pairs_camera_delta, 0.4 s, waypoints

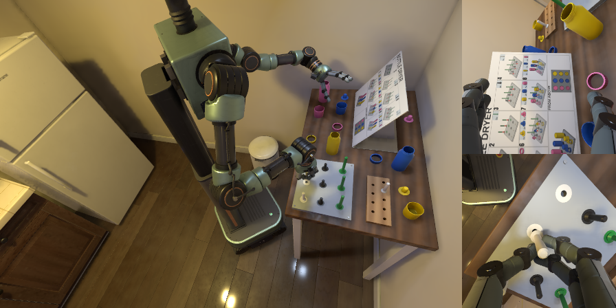R 340 98 1000, 34 49 80, 87 -50 -7, 0, tips 0 -8 144, 12 12 147, -12 -1 142. L 521 -313 1098, 57 79 -21, -25 42 87, 126, tips 0 75 145, 12 -74 147, -12 -74 147. Base. Camera 994, -23 -60 -77

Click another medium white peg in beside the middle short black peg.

R: position x=+2 y=+6 z=+9 rotation rx=+1.0 ry=-0.2 rz=-0.2 thumb thumb_x=+0 thumb_y=+16 thumb_z=-8 index index_x=+0 index_y=-22 index_z=-11 middle middle_x=+0 middle_y=-6 middle_z=-4
